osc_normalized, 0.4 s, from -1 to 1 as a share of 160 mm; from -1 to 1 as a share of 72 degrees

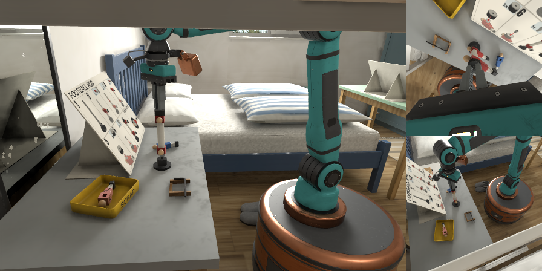R 672 283 211, 0 0 -100, 80 -60 0, 9. Camera 451 1026 414, 11 -92 -37, -99 -12 2

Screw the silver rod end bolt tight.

[0.002, -0.002, 0.001, 0.003, -0.003, -0.005, 0.28]
